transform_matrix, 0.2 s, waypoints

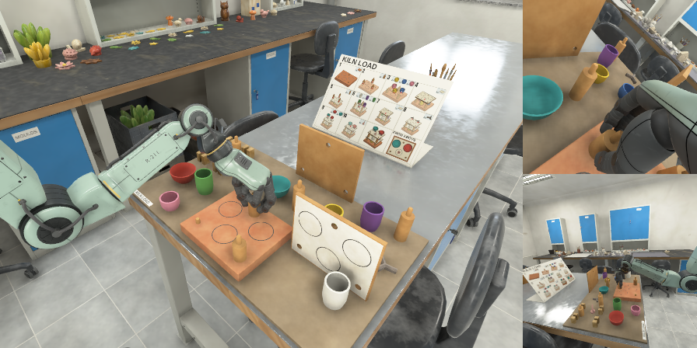R 606 -109 80, 3 -1 -100, 50 -87 2, 25, tips 19 33 149, 30 77 150, 8 77 150, -14 52 67. Base. Camera 215 -606 645, 51 61 -60, 77 -64 0
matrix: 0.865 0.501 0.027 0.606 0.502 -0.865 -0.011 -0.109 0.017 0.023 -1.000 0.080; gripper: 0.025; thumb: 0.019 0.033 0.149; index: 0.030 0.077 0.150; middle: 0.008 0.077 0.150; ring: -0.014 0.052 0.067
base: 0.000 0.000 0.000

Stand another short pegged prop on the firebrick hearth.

matrix: 0.864 0.504 0.016 0.606 0.504 -0.864 -0.001 -0.109 0.014 0.009 -1.000 0.080; gripper: 0.027; thumb: 0.019 0.032 0.149; index: 0.030 0.078 0.150; middle: 0.008 0.078 0.150; ring: -0.013 0.051 0.067
base: -0.001 0.000 0.000
